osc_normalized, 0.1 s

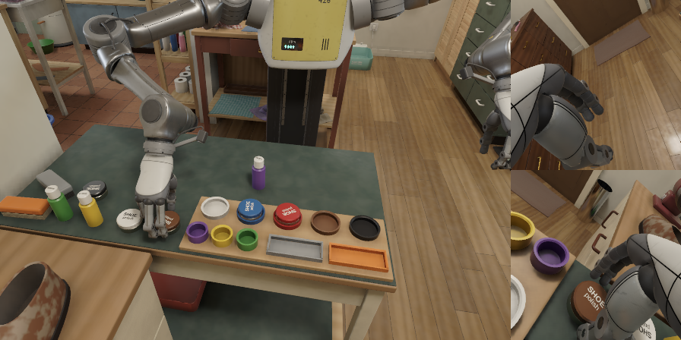R 695 -347 828, 3 0 -100, 99 -13 3, 63, tips 12 11 134, 25 91 136, 7 90 136, -11 43 71. L 565 401 922, 0 0 -100, -100 -9 0, 42, tips 14 -21 135, 25 -80 135, 7 -80 135, -12 -81 131. Base. Camera 1193 -137 1376, -78 -2 -63, -2 100 0

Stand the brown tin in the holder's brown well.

[0.000, 0.000, 0.000, 0.000, 0.000, 0.000, -0.16, 0.002, -0.008, -0.003, 0.000, 0.000, 0.000, 0.000, -0.006, 0.002, 0.000, 0.000, 0.000, 0.000, 0.000, 0.000, 0.000, 0.000, 0.000, 0.18, 0.000, 0.000, 0.000, 0.000, 0.000, 0.000, 0.000, 0.000, 0.000, 0.000, 0.000, 0.000, 0.000, 0.000, 0.000]
